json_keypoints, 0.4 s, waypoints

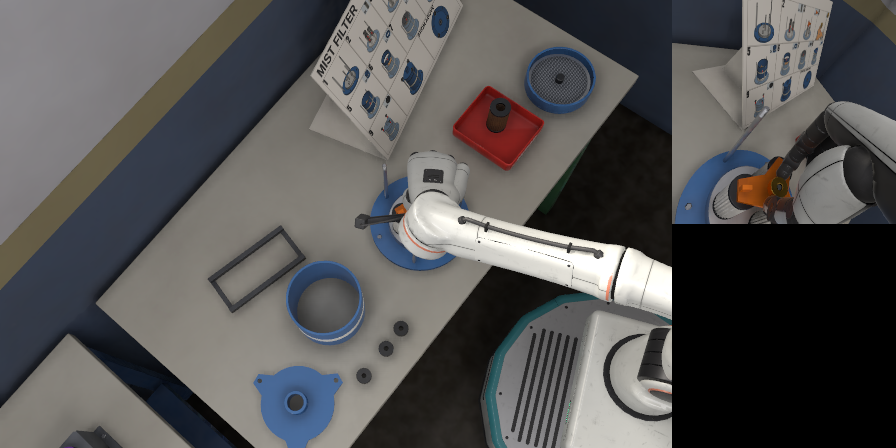R 574 -173 990, 0 0 -100, 18 -98 0, 12, tips 22 43 177, 22 88 177, 10 63 99, -14 58 88, -31 58 79. Camera 474 298 2308, 18 -27 -95, -95 -29 -9
{"arm": {"points": [573.4, -173.0, 1110.1, 570.8, -156.9, 990.1, 576.5, -188.3, 990.0], "thumb": [21.5, 42.5, 177.0], "index": [21.8, 88.3, 177.4], "middle": [9.5, 63.3, 98.7], "ring": [-14.4, 58.5, 87.8], "little": [-30.8, 58.0, 78.9]}}

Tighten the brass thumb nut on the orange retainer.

{"arm": {"points": [574.1, -172.5, 1110.4, 572.0, -161.0, 990.4, 576.1, -183.7, 990.4], "thumb": [2.5, 50.0, 176.6], "index": [39.8, 81.8, 177.0], "middle": [9.5, 63.1, 97.3], "ring": [-14.4, 58.4, 87.4], "little": [-30.3, 58.0, 78.4]}}
